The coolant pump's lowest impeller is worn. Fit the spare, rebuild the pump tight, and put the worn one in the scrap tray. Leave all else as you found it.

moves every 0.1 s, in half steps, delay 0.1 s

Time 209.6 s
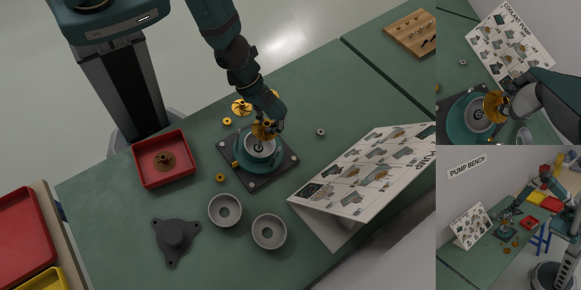C563 R533664346500600500582500443013t516532624i522561626m504558624e463541389

R498506501
hold
R500498500
Rt501519494m500494497
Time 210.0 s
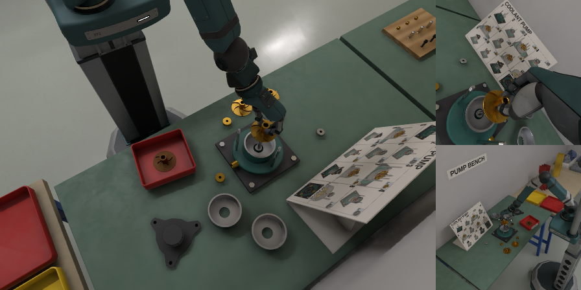C563 R533665346500600500582500443013t516532624i522561626m504558624e464542389

hold
hold
R500510500
R500520500
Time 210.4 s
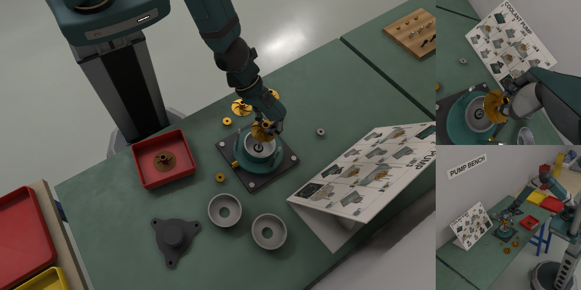C563 R533665346500600500582500443013t516531624i522560626m503558624e464542389

R500524500
R500526500
R500534500
R499544498
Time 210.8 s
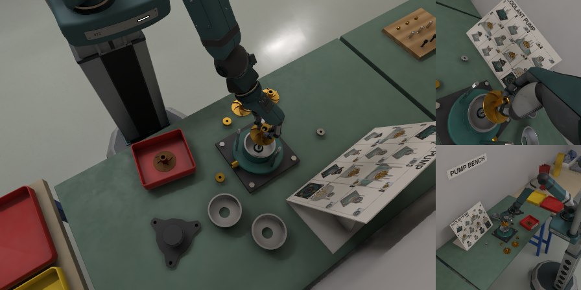C563 R533671346500600500582500443013t515531624i522560626m503558624e466545387

R499550498
R499554498
R500554500
R500552500
